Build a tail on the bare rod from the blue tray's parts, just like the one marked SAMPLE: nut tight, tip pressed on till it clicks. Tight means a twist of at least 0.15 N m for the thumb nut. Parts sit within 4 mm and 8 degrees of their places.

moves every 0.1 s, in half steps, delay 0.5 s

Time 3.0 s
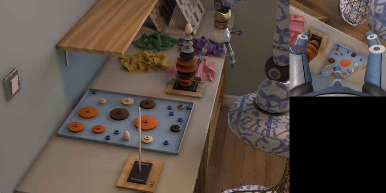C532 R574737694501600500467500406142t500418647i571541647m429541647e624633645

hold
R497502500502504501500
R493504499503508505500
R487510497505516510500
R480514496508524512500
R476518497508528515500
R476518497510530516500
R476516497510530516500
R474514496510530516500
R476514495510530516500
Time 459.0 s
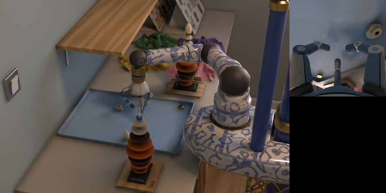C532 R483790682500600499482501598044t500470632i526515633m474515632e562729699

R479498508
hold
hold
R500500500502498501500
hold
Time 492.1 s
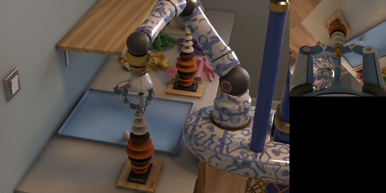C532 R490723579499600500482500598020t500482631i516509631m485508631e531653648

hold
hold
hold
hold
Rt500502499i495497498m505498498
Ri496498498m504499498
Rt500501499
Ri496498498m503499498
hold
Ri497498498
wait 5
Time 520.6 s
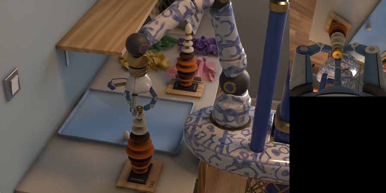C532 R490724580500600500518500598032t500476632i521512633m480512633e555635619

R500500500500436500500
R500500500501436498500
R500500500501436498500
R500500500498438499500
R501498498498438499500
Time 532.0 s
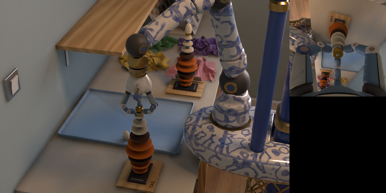C532 R489725578501600500414501551032t500476632i521512632m479512633e555635618

R499500502500436500500
R499500502500438500500
R500498500500438500500
R500498500500436500500
R500500500500436500500
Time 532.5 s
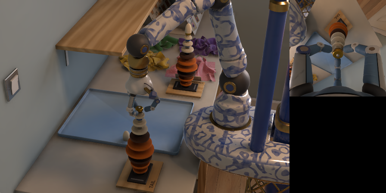C532 R488725577500600501400500495032t500476632i521512632m479512633e555635619

R500500500501436498500
R500500500501436498500
R501500498500448500500
R500500500500474500500
hold
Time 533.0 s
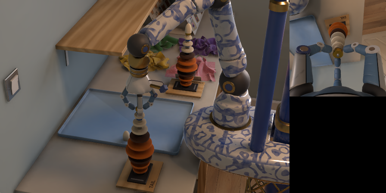C532 R489725576500600501423500436032t500476632i521512632m479512633e554635621

R500500500500500500500
hold
hold
hold
hold
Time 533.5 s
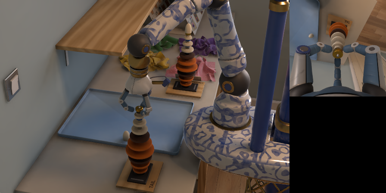C532 R489725576500600501450501414032t500476632i521512632m479512633e553635623

Rt500505500i496498500m505498499
hold
Rm505498500
Rt500503500i496498500m504498500
Rt500498500i496498500m504498500
Rt500499500i499499499m501499499
Rt500501498i497498497m503498497
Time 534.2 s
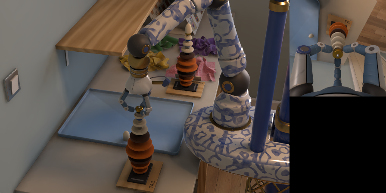C532 R490725576500600501450501414028t500478632i519511632m481511633e553635623

Rt500504498i495497496m505497496
hold
Rm505497497
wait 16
R500498500500514500500
R500498500500542500500
R500498500500564500500
R500498500500574500500
R502498501500574500500
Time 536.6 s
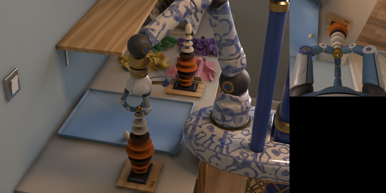C532 R490725576500600501450501414021t500481631i516509632m485509632e553635623

R502498501499574502500
R500498500499574502500
R500498500500574500500
R500498500500576500500
R502498501500576500500i494498498
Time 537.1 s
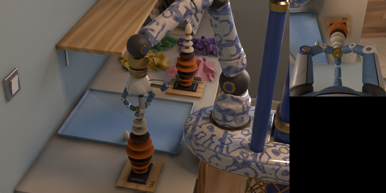C532 R489725576501600501420501440021t500481632i517509632m485509632e554635621

R502498501500574500500
R500498500500574500500m504496497
R500500500502574501500i494498497
R502500501502574501500
R502498501500574500500
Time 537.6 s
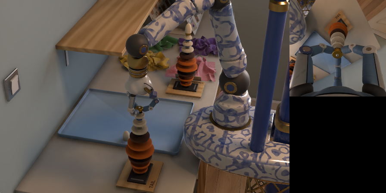C532 R488725577501600500400501504021t500481632i517508632m485509632e555635618

R502498501500574500500
R502500501500574500500
R500500500500574500500
R500498500500562500500
R500498500500534500500
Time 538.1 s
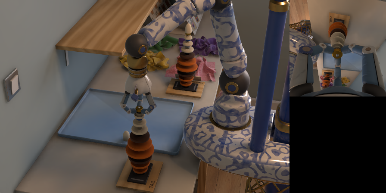C532 R488725579501600500424500565021t500481632i516509632m485509632e556634616

hold
hold
Ri496499498m504497498e506498490
Rt500501499i498499499m501499499
Rt500499500i501500500m500501500
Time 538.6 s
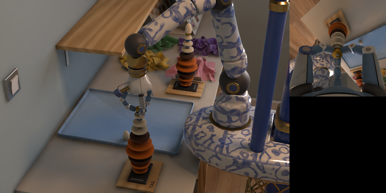C532 R489725580501600500479501598021t500481632i516509632m485509632e556634615

Ri501500500m499500500
Rt500498500i502501500m498501500
R500500500t500497500i502502500
Rt500497500i503502500m497502500
Ri503502500m497502500
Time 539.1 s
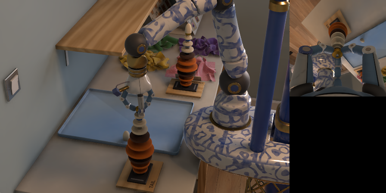C532 R489725580501600500483501599021t500481632i516509632m484509632e557634614

hold
hold
hold
Rt500500501
hold
hold
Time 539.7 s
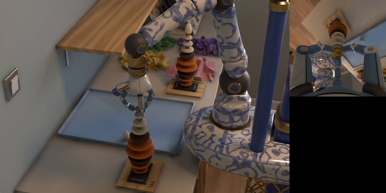C532 R489725580501600500483501599030t500477632i520511633m481511633e557634614

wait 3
Rt500505500i495498500m504497500
hold
Rt500505500m504498500
Rt500501500i496497500m505498500
Rt500498500i496497500m502499500
Rt500501498i498498498m502499498
Rt500503497i496497496m504497496
Rt500503498i497498497m504498497
hold
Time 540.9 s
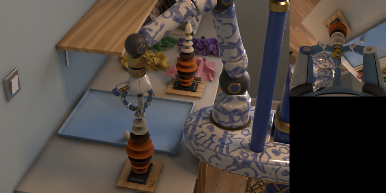C532 R489725580501600500483501599023t500480633i517510633m483510633e557634614

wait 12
Ri496498498
Rt500503499
hold
Rm504498498
hold
hold
hold
hold
Ri496497497m505497497
Rt500503498
hold
Ri495497497
hold
hold
R500498500502506501500
R500498500502518501500
R500498500500528500500
R500498500500532500500
R500498500500532500500
R500498500500532500500
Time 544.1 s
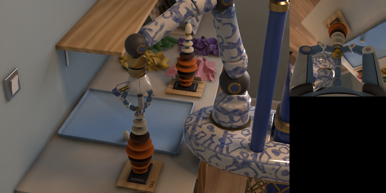C532 R489725580501600500483501599021t500481632i515509632m484509632e557634614

R500498500500532500500
R500498500502532501500
R500500500502532501500
R500500500500530500500
R500498500500530500500
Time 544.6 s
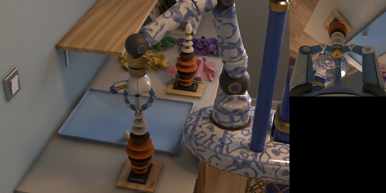C532 R490725580501600500509500600021t500481632i515509632m485510632e557634614

R500498500500532500500
R500498500500526500500
R498498499500514500500
hold
hold
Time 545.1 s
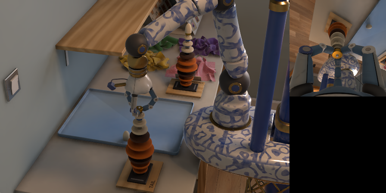C532 R490725580500600500534500594021t500481632i515509632m485510632e558634613

R500500500t500502499i496498498m503496498
Rt500501499i498499499m501499499
Rt500499500i501500500m499500500
Rt500499500i501501500m499501500
Rt500498500i502501500m499501500
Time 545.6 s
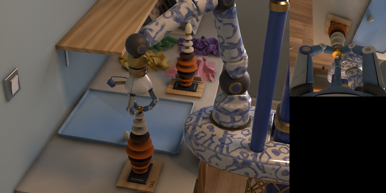C532 R491725580500600500550500586021t500481632i515509632m485510632e558634613

Rt500497500i502501500m498501500
Rt500497500i503501500m497501500
Ri502501500
Ri502502500m498501500
hold
Ri501501500m499500500
Rt500500501
hold
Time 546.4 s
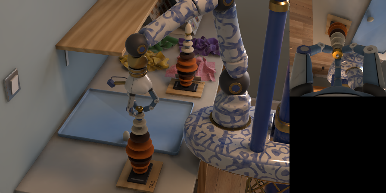C532 R491725580500600500550500586028t500477632i519510632m481511632e558634613

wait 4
R500500500500488500500
R500500500500464500500
R500500500500446500500
R500498500498438499500
R500498500498436499500
R500500500497436500500
R500500500499436502500
